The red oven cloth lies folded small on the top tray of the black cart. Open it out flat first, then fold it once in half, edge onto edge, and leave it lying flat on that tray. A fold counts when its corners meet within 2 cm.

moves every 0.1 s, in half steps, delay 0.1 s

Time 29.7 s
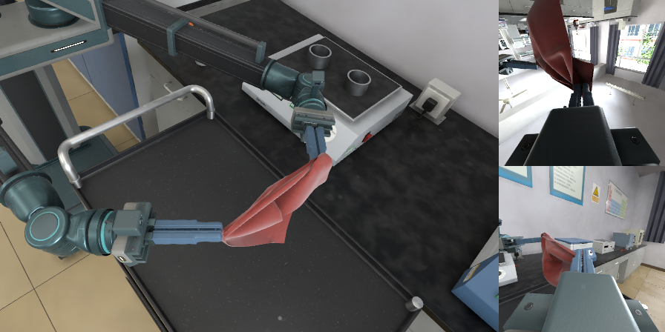C553 R503612302598483496496501400002e424622323 L543613337492483402600502492003e526622411

hold
hold
hold
hold
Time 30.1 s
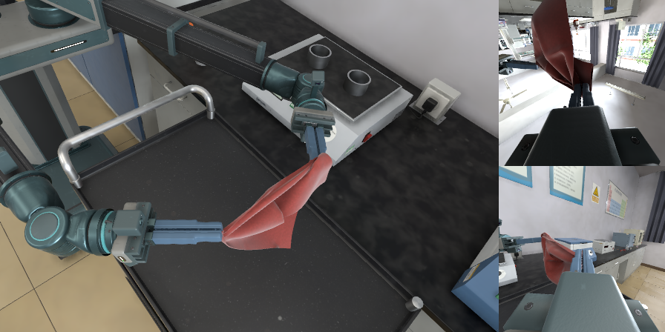C553 R503612302598483496496501400002e424622323 L543613337492483402600502492003e526622411

hold
hold
hold
hold
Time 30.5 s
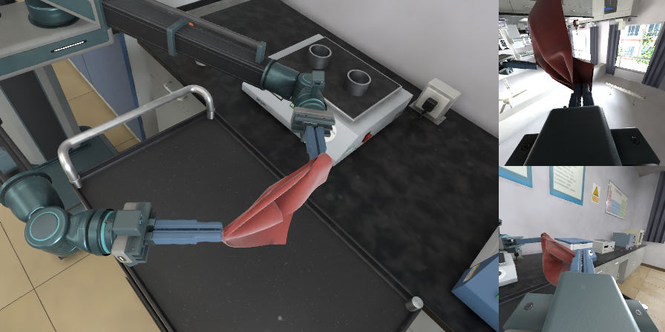C553 R503612302598483496496501400002e424622323 L543613337492483402600502492003e526622411

hold
hold
hold
hold
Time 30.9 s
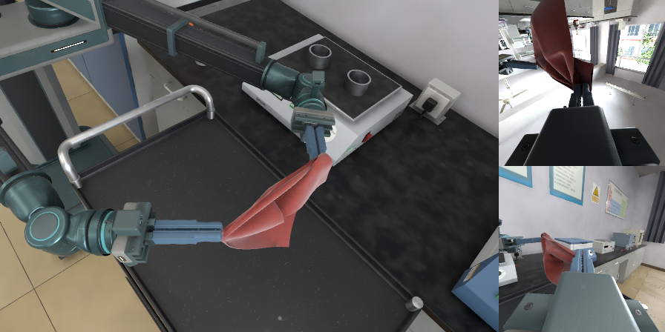C553 R503612302598483496496501400002e424622323 L543613337492483402600502492003e526622411

R489502498500502503500 L499500508502498499500
R484528505501502514500 L493526517514498499500
R476558515501502529500 L487556527528500497500
R468572523501502536500 L477570536535500497500
